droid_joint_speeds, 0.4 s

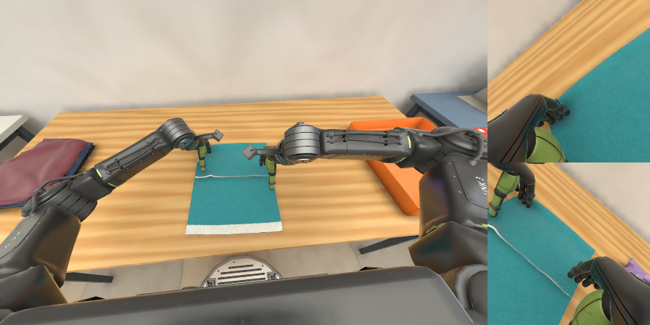R joints 79 46 -85 132 55 -86 83, 387 -109 87, -15 5 -99, 99 8 -15, 89, tips 15 -5 125, 21 99 126, 4 99 125, -13 99 122, -28 98 106. L joints 58 33 -64 102 43 -82 55, 516 107 27, -13 -4 -99, -99 8 13, 89, tips 14 5 125, 21 -99 126, 4 -99 125, -13 -99 122, -27 -98 106. Torso joints 365. Base. Head -5 52. Camera 97 -7 527, 61 -5 -79, -9 -100 0

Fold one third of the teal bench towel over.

[-0.01, 0.01, 0.00, 0.02, -0.01, 0.00, 0.01, 0.12, 0.000, 0.007, 0.000, 0.000, -0.005, 0.000, 0.001, -0.005, -0.001, 0.000, -0.006, 0.000, 0.000, -0.003, 0.001, 0.03, 0.02, 0.03, 0.07, 0.03, -0.06, 0.01, 0.12, 0.002, -0.005, 0.000, -0.001, 0.006, 0.000, 0.001, 0.012, 0.000, 0.000, 0.006, 0.000, -0.002, 0.003, 0.001, 0.000, 0.000, 0.000, 0.000, 0.00, 0.00]
